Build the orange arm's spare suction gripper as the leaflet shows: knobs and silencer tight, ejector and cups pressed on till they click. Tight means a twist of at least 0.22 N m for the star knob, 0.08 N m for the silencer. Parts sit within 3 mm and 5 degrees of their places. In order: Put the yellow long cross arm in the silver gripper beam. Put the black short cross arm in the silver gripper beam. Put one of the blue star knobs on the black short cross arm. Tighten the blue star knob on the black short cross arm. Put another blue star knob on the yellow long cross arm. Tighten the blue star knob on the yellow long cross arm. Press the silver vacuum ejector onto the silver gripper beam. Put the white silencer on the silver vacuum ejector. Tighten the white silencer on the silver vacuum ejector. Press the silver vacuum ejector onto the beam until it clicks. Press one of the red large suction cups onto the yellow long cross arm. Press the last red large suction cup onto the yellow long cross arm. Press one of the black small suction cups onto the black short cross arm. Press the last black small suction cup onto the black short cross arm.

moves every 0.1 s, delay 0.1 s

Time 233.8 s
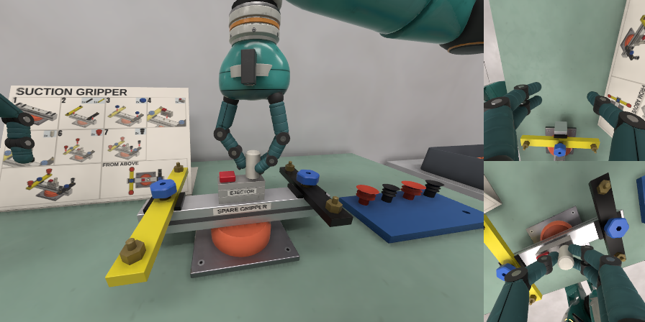C520 R507523311500600500596500472012t500485645i512514647m488514647e581475315 L426520298500600500484500599069t500544645i512457647m488457647e390467233 E476520

R500499500500543500500
R501499501500547500500
R501499501500547500500
R501499500501548500500
R501499500501548500500
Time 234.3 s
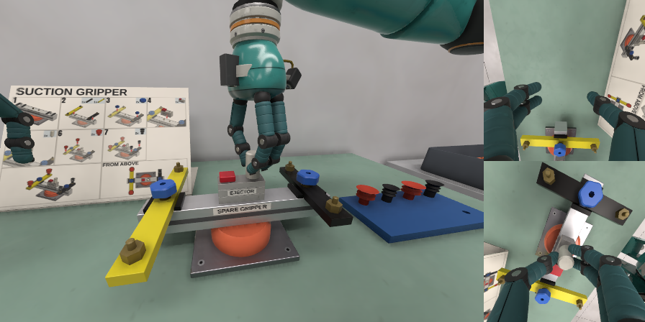C520 R507523311500600500543500410012t500485645i512514647m488514647e581475315 L426520298500600500484500599069t500544645i512457647m488457647e390467233 E476520

R501500500500547500500e501496500
R501500500499548500500
R501499500500548500500
R501499499500548500500
R501499499500547500500
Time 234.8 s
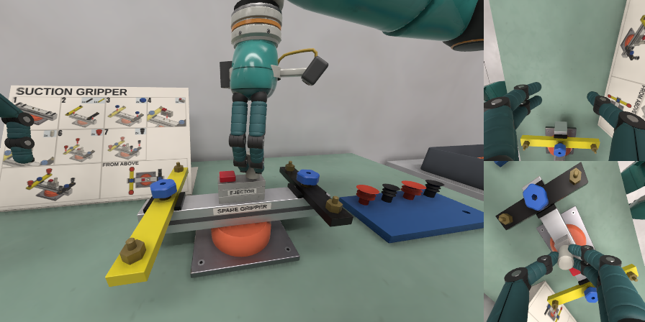C520 R508523311500600500465500406012t500485645i512514647m488514647e582474315 L426520298500600500484500599069t500544645i512457647m488457647e390467233 E476520

R501499499500547500500
R501499499500548500500
R501499498500548500500e502496499
R501499498500548500500
R501499498500548500500
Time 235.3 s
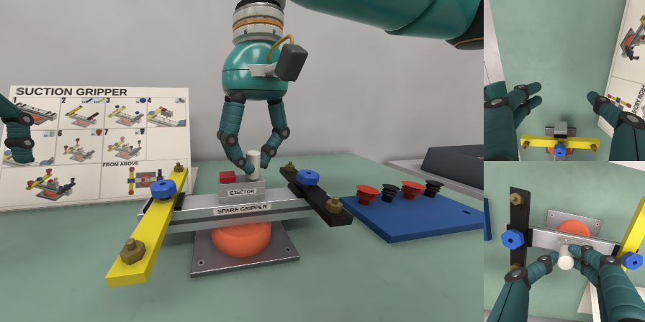C520 R508523311500600500403500477012t500485645i512514647m488514647e582474315 L426520298500600500484500599069t500544645i512457647m488457647e390467232 E476520

R500499498500547500500
R500499498500547500500
R500499498500548500500
R500499498500547500500
R499499498500547500500e500495500
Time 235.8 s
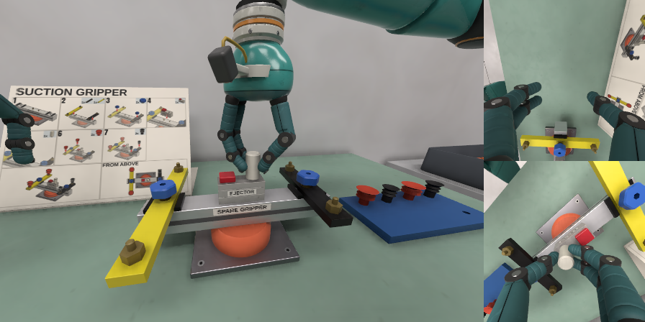C520 R503520307500600500415500553012t500485645i512514647m488514647e578471313 L421517294500600500483500599069t500544645i512457647m488457647e386464228 E476520

R499500498499548500500
R499499498499548500500
R499499499500548500500
R498500499500548500500
R498500499500548500500
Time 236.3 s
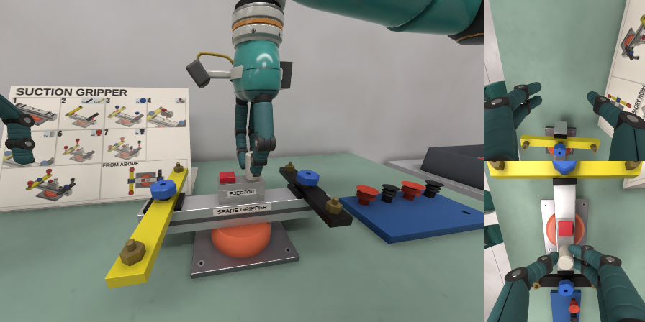C520 R508524310500600500488500599012t500485645i512514647m488514647e582473315 L426520298500600500484500599069t500544645i512457647m488457647e390467232 E476520

R498500499500548500500
R498500500500547500500
R499500500500548500500e500495500
R499500500500547500500
R499500500500537500500
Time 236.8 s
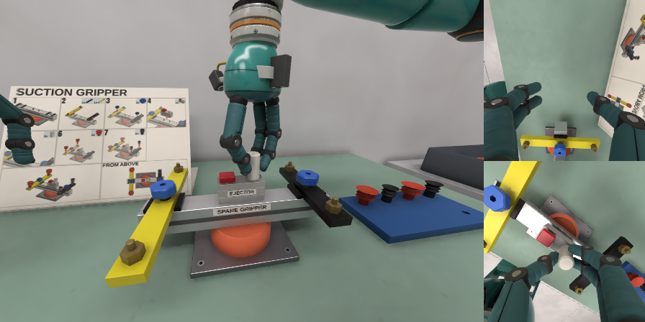C520 R507524310500600500570500572012t500485645i512514647m488514647e582472315 L426520298500600500484500599069t500544645i512457647m488457647e390467232 E476520

R499499500500527501500
R499499500500515501500
hold
hold
Rt500510496i500492497m500491497
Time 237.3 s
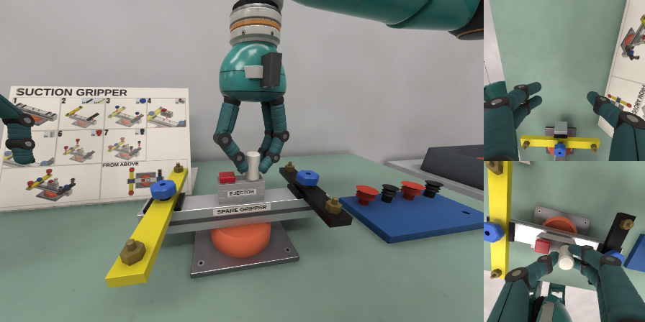C520 R507524311500600500590500544013t500485645i512514647m488514647e582471315 L426520298500600500484500599069t500544645i512457647m488457647e390467233 E476520

Rt500503499i500497499m500497499
Rt500499500i500501500m500501500
Rt500498500i500502500m500502500
Rt500497500i500503500m500503500
R500500500t500496500i500504500m500504500
Rt500494500i500507499m500507499
Rm500507499
Ri500503500m500503500
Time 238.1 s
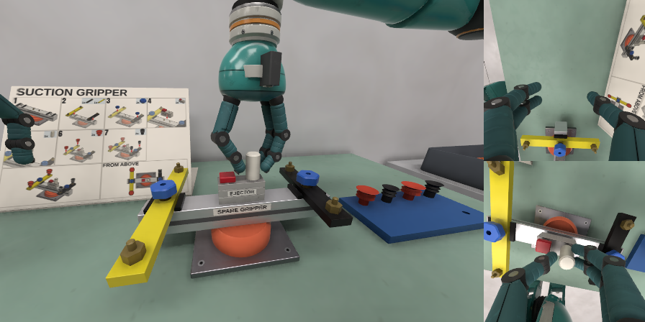C520 R507524311499600500590500544023t500480646i512520647m488520647e582471315 L426520298500600500484500599069t500544645i512457647m488457647e390467233 E476520

Rm500501500
R500500500500498500500t500499500m500499500
R500500500500489500500
R500500500500477500500
R500500499500462500500
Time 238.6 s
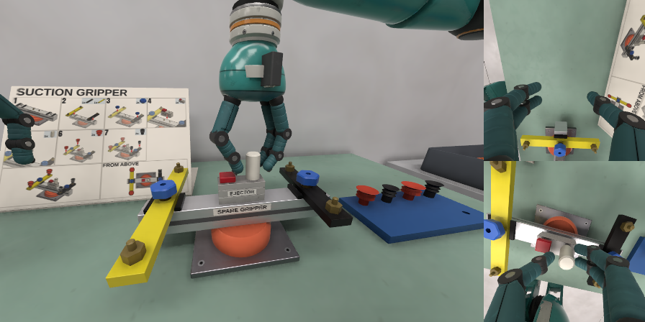C520 R507524311499600500586500550029t500477646i512523647m488523647e582471315 L426520298500600500484500599069t500544645i512457647m488457647e390467233 E476520

R500500499500452500500
R501500499500446500500
R501500500500445500500
R501500500500446500500
R501500500500446500500e501498500
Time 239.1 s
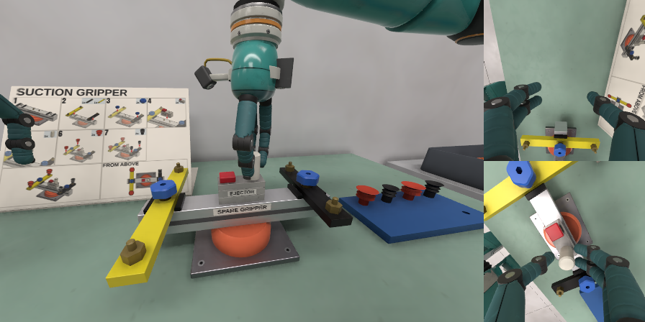C520 R507524310499600500518500598030t500476646i512523647m488523647e582473315 L426520298500600500484500599069t500544645i512457647m488457647e390467233 E476520

R502500500501446500500
R502500500501445500500
R501500500500446500500
R500500501500446500500
R500500501500445500500
